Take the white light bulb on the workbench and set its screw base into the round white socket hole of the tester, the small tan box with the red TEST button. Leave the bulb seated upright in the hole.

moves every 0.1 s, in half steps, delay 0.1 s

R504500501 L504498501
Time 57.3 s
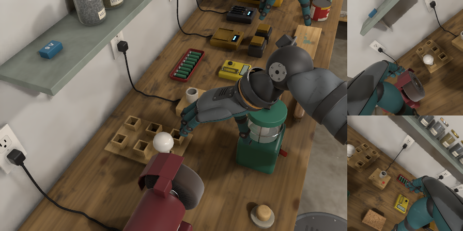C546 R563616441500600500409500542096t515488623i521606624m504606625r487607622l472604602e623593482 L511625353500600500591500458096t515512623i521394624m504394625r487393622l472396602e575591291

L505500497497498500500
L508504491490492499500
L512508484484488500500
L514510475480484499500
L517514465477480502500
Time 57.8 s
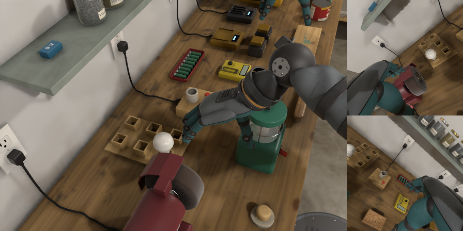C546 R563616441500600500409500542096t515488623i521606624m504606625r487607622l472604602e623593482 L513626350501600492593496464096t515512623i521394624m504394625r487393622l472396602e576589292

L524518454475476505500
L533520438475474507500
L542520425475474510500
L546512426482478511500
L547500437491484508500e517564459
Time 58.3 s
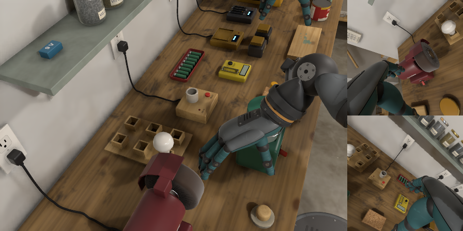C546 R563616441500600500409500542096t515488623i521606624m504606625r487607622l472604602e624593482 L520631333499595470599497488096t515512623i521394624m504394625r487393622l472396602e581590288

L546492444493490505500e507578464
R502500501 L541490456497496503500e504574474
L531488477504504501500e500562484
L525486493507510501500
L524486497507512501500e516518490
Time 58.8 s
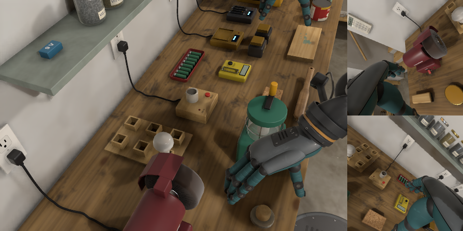C546 R563616441500600500409500542096t515488623i521606624m504606625r487607622l472604602e623593482 L530629322495596471600502491096t515512623i521394624m504394625r487393622l472396602e584611279

L523488498511514502500e537502488
L517492504521516503500e561490484
L511494512529516504500
L505498518533516505500
L500502524534516503500
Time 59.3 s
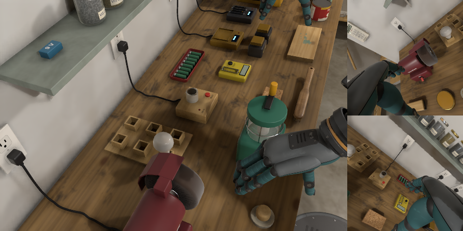C546 R563616441500600500409500542096t515488623i521606624m504606625r487607622l472604602e623593482 L533627324490599489597508479096t515512623i521394624m504394625r487393622l472396602e596610276

L493502529534518503500
L488506532533520502500
L484510539530522499500
L479514545528524498500
L471520554525526495500
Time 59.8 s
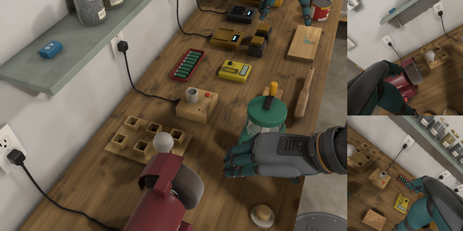C546 R563616441500600500409500542096t515488623i521606624m504606625r487607622l472604602e623593482 L529629334491597522592517465096t515512623i521394624m504394625r487393622l472396602e603614274

L462526562522528496500
L452532573520530496500
L447534579517528496500
L443532580514524496500
L440532581510520498500
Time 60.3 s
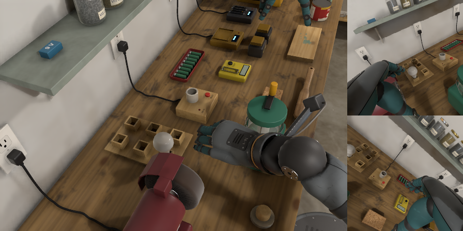C546 R563616441500600500409500542096t515488623i521606624m504606625r487607622l472604602e623593482 L515638356506591542580521443096t515512623i521394624m504394625r487393622l472396602e580619280

L440534581506514500500
L439536579501508498500
L437538578494504498500
L436542574487500499500
L434544570477496502500e432508587
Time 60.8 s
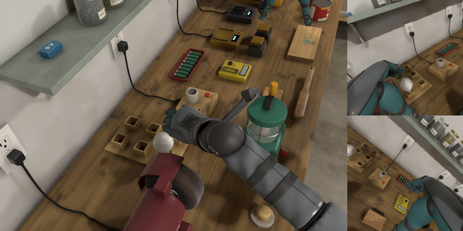C546 R563616441500600500409500542096t515488623i521606624m504606625r487607622l472604602e624593482 L497649377512591539575518436096t515512623i521394624m504394625r487393622l472396602e556627299

L436542564469490505500e437492594
L443538554467488508500
L452534543465488509500
L462528531468488509500
L473522522474490509500
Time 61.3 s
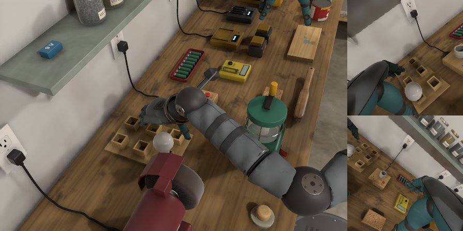C546 R563616442500600500409500542096t515488623i521606624m504606625r487607622l472604602e624593482 L483659390506599514579504439096t515512623i521394624m504394625r487393622l472396602e545625318

L481518515479492508500
L488512511485494508500
hold
L503500500
hold
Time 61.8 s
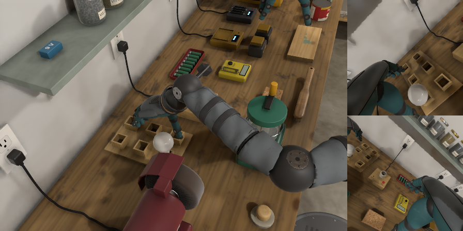C546 R563616442500600500409500542096t515488623i521606624m504606625r487607622l472604602e624593482 L478663393500600500582500443096t515512623i521394624m504394625r487393622l472396602e542623328

hold
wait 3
L506498500
hold
hold
L504500498m500501500r500501500
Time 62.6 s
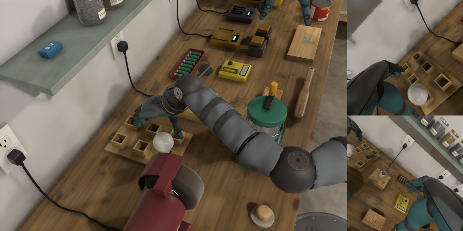C546 R563616442500600500409500542096t515488623i521606624m504606625r487607622l472604602e624593482 L478663392500600501582500443096t515512623i521394624m504394625r487393622l472396602e542624328

L501512498t500494501i500506501m500506500r500506500l500504502
L501526498t500489501i500511501m500512500r500512500l500509504
L503538500497500500500t500492501i500507501m500512500r500512500
L503546500t500494500i500505500m500505500r500505500
L503550500500500500500t500498500i500501500r500503500l500502502
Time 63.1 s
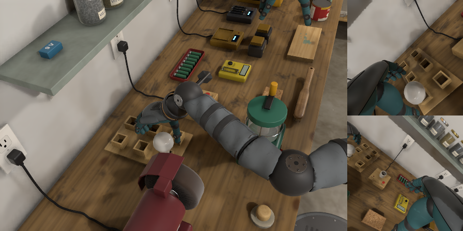C546 R563616441500600500409500542096t515488623i521606624m504606625r487607622l472604602e624593482 L478670392500600499582500443082t515502624i521404626m504406625r488406622l472404606e542626328

L504548498t500493501i500504500m500501500r500504500l501504502
L503542500t500496500m500505500
L503536500t500496500i500504500r500503500
L504526501t500501500i500501500m500501500
L503518500t500495500i500504500m500501500
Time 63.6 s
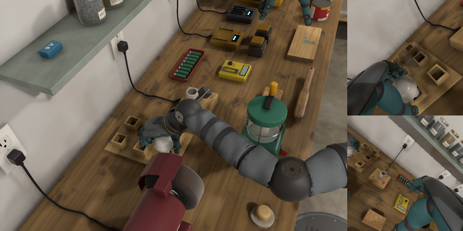C546 R563616441500600500409500542096t515488623i521606624m504606625r487607622l472604602e624593482 L478682392500600500582500443072t515496625i521409626m504410625r488410622l473408608e543632328

Lt499500500i500499500
Lt500495500i500502500m500502500
Lt500501500m500501500
Lt500497500r500505500l500505501
Lt500500499m500502500r500502500
Lt500494500i500506500m500508500r500507500l500510501
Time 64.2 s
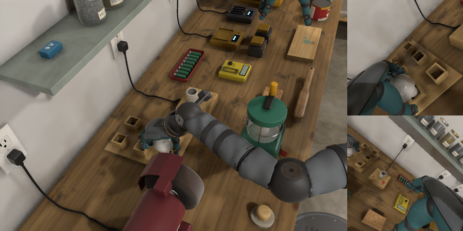C546 R563616442500600500409500542096t515488623i521606624m504606625r487607622l472604602e624593482 L478684392500600500582500443067t515493625i521411626m504411625r488413622l473411609e543633328

Lt500490500i500511500m500512500r500510500l500513500
Lt500488500i500511500m500512500r500512500
Lt500490500i500511500m500505500r500505500l500504500
Lt500497500i500505500m500505500r500505500l500501500
Lt500502500i500501500m500501500r500504500l500501500
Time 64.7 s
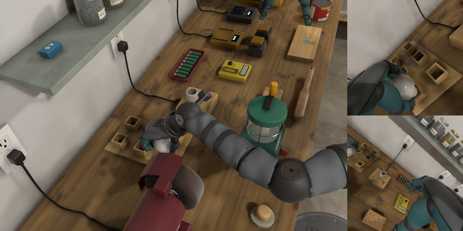C546 R563616442500600500409500542096t515488623i521606624m504606625r487607622l472604602e624593482 L478684392500600500582500443041t515481625i521425626m504424625r488424622l473424609e543633328

Lt500497499i500502499r500506500l500504500
Lt501490498i500504499m500501499l500503500
Lt501487498i500506499m500503499r500502500
hold
Lt501490498i500508499m500504499r500502500l500502500
hold
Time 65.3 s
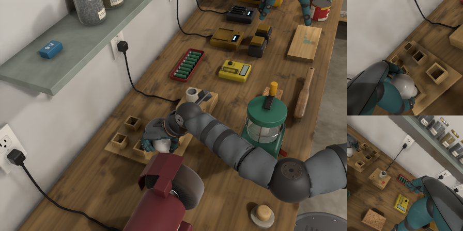C546 R563616442500600500409500542096t515488623i521606624m504606625r487607622l472604602e624593482 L478684392500600500582500443037t515478624i521425625m504426625r488431622l473429609e543633328

hold
L504486501
L504470501
L504456498
L506448500500502500500e495474506
L508436509500506500500e494470513
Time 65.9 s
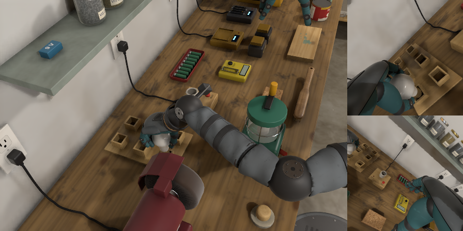C546 R563616442500600500409500542096t515488623i521606624m504606625r487607622l472604602e624593482 L478677392500600500582500443037t516478624i521426625m504427625r488432622l473430609e543631328

L513428525500512500500e493470523
L523434552500518500500e491474540
L532448576500520500500e491474553
L539468590500520500500
L542482595500520500500
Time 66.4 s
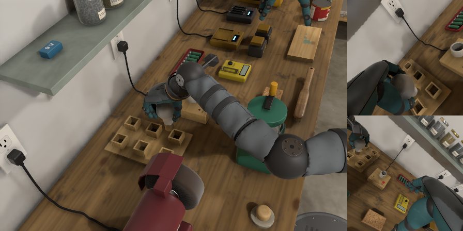C546 R563616442500600500409500542096t515488623i521606624m504606625r487607622l472604602e624593482 L483661405500600500573500432037t516478624i521426625m504427625r488432622l473430609e541622334

L542496598500520500500
L542502598502520501500
L542506595502520501500
L542508592500520500500
L537510583500518500500
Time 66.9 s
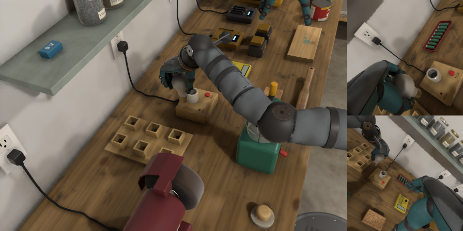C546 R563616442500600500409500542096t515488623i521606624m504606625r487607622l472604602e624593482 L494661433500600500559500419037t516478624i521426625m504427625r488432622l473430609e542622354

L532512567502514501500
L525512548502508501500
L518510531502504501500
L509504514
L504500501
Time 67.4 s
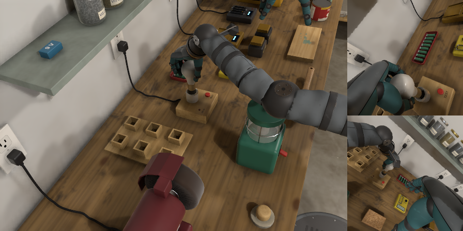C546 R563616442500600500409500542096t515488623i521606624m504606625r487607622l472604602e624593482 L500664448500600500550500414037t516478624i521426625m504427625r488432622l473430609e547622370

hold
hold
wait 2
L504498493
L505498491
hold
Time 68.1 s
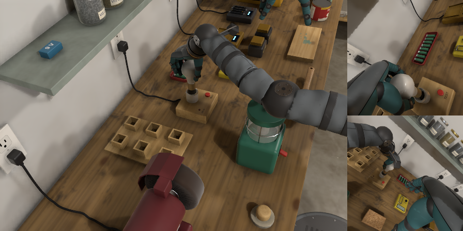C546 R563616442500600500409500542096t515488623i521606624m504606625r487607622l472604602e624593482 L500664448500600500551500414037t516478624i521426625m504427625r488432622l473430609e548623371

hold
hold
L504500495
L504502495
L502504494
L502506494
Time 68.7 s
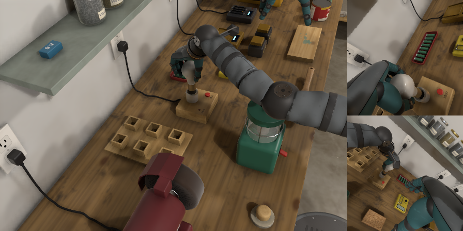C546 R563616442500600500409500542096t515488623i521606624m504606625r487607622l472604602e624593482 L500664448500600500551500414037t516478624i521426625m504427625r488432622l473430609e547623370

L504506495
L504508495
L504508495
L504508495
L504510495
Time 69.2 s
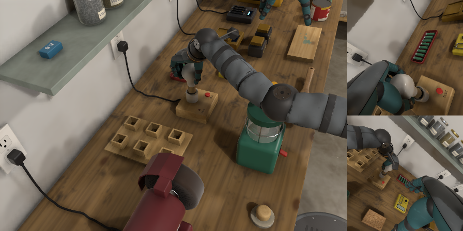C546 R563616442500600500409500542096t515488623i521606624m504606625r487607622l472604602e624593482 L500667448500600500551500414037t516478624i521426625m504427625r488432622l473430609e547624370

L504510495
L504506495
hold
hold
L504500495
L504504495497500503500
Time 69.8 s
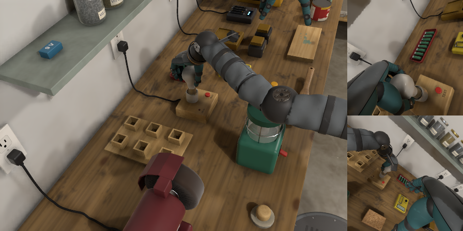C546 R563616442500600500409500542096t515488623i521606624m504606625r487607622l472604602e624593482 L500669448500600500551500414037t516478624i521426625m504427625r488432622l473430609e547625369

L505508494495500506500e503496503
L505508497
L504506495
L504508495
L502508494
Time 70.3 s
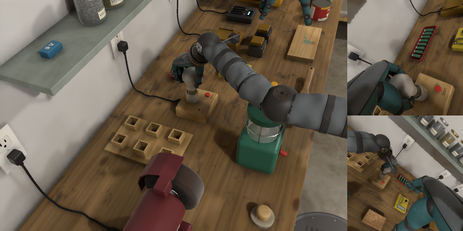C546 R563616442500600500409500542096t515488623i521606624m504606625r487607622l472604602e624592482 L501671447497600498551499414036t516478623i522426625m504427625r488432622l473430609e547625369

L504508495t500492499i499507499m501504499
L504508495
L503508497
L503508497
L504506495
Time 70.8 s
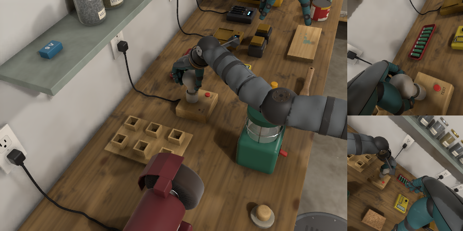C546 R563616442500600500409500542096t515488623i521606624m504606625r487607622l472604602e624592482 L500673447497600498551499414036t515478623i521427625m505427625r488432622l473430609e547627369

L504506495
L504504495
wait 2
Lt500493499i499506499m500503499
Lt500497500i500502500m500501500
Lt500501500i500499500m500499500
Lt500501500i500499500r500498500l500498500
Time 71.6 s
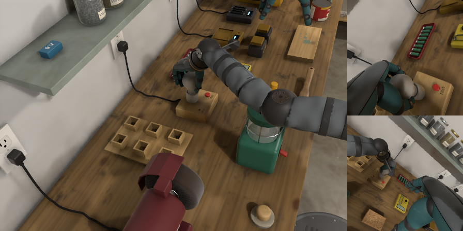C546 R563616442500600500409500542096t515488623i521606624m504606625r487607622l472604602e624592482 L501675447497600498551499414037t515479624i521426625m504427625r488432622l473430609e547627369

Lt500502500i500498500m500498500r500497500l500497500
Lt500502500i500498500m500498500r500497500l500496500
Lt500505500i500495500m500495500r500494500l500494500
Lt500511500i500490500m500490500r500487500l500484500
Lt500515500i500487500m500486500r500485501l501485500
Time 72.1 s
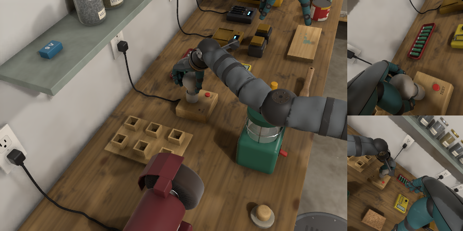C546 R563616442500600500409500542096t515488623i521606624m504606625r487607622l472604602e624592482 L500675447497600498551499414044t515482624i521423625m504423625r488428622l473425609e547627369

Lr500485500
Lt500506500l500495498
hold
hold
Ll499497499
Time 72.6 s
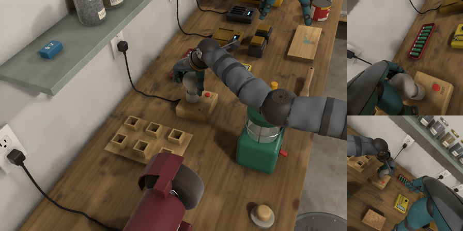C546 R563616442500600500409500542096t515488623i521606624m504606625r487607622l472604602e624592482 L500675447497600498551499414072t515497624i521410625m504409625r488409622l473410609e547627369

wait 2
Lt500501500i500499500
L504492495t500506500i500494500m500494500r500494500l499493497
L504482495t500511500i500489500m500489500r500490500l499490496
L503468497r500491500
L504456498t500505500
L505442497
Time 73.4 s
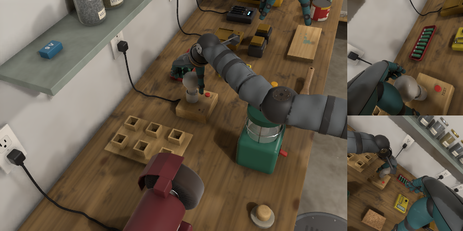C546 R563616442500600500409500542096t515488623i521606624m504606625r487607622l472604602e624592482 L500670448497600498551500414093t515507624i521399625m504399625r488399622l472401605e547626369

L507430495
L508424494
L511426491
L520434475e493466478
L527444457e484474449
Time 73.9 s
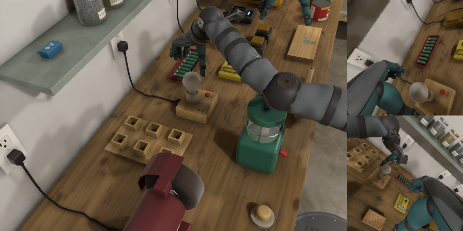C546 R563616442500600500409500542096t515488623i521606624m504606625r487607622l472604602e624592482 L502651447497600498550500414094t515508624i521399625m504399625r488399622l472400605e547617370

L528456450
L527468454500500500500
L522480463
L517488472
L510494485
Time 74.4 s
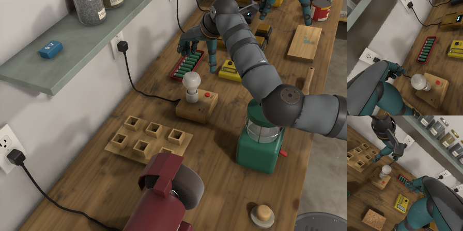C546 R563616442500600500409500542096t515488623i521606624m504606625r487607622l472604602e624592482 L508642436497600498551500414094t515508624i521399625m504399625r488399622l472400605e543612356

hold
hold
hold
hold
L503498500
hold
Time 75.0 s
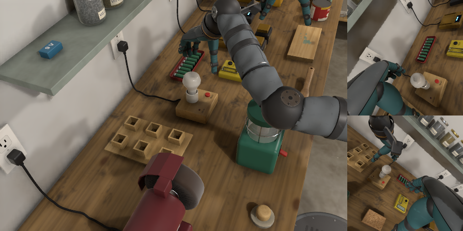C546 R563616442500600500409500542096t515488623i521606624m504606625r487607622l472604602e624593482 L509641435497600498551500414094t515508624i521399625m504399625r488399622l472400605e543612354

hold
hold
hold
hold
hold
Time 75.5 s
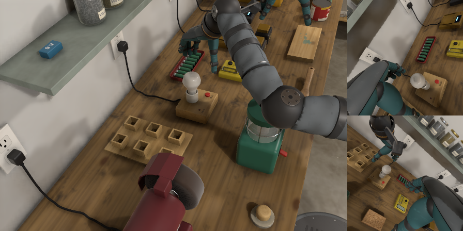C546 R563616442500600500409500542096t515488623i521606624m504606625r487607622l472604602e624592482 L509641435497600498551500414094t515508624i521399625m504399625r488399622l472400605e543612354

hold
hold
hold
hold
hold
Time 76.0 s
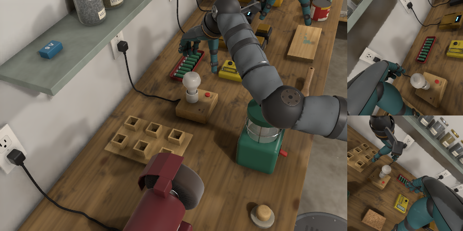C546 R563616442500600500409500542096t515488623i521606624m504606625r487607622l472604602e624592482 L509641435497600498551500414094t515508624i521399625m504399625r488399622l472400605e543612354

done
